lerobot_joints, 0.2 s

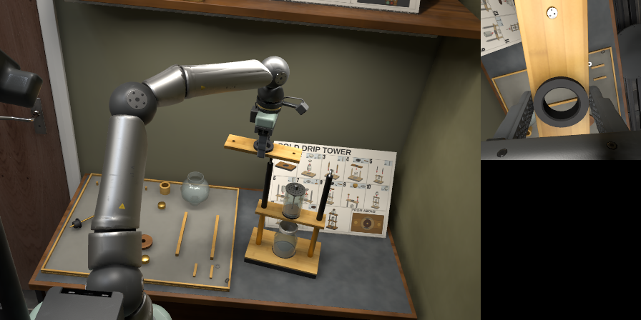R joints -11 45 -76 79 43 88 39, 512 -290 1193, 0 0 -100, -98 19 0, 59. Torso joints 586. Base. Camera -553 -210 1910, 81 -2 -59, 4 -100 8
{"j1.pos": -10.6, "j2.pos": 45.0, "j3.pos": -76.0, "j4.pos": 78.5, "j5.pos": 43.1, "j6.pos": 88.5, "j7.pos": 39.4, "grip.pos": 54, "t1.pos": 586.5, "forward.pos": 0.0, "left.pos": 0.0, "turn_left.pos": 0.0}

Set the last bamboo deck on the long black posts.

{"j1.pos": -2.4, "j2.pos": 46.8, "j3.pos": -73.4, "j4.pos": 72.8, "j5.pos": 44.2, "j6.pos": 90.0, "j7.pos": 37.0, "grip.pos": 45, "t1.pos": 585.7, "forward.pos": 0.0, "left.pos": 0.1, "turn_left.pos": 0.0}
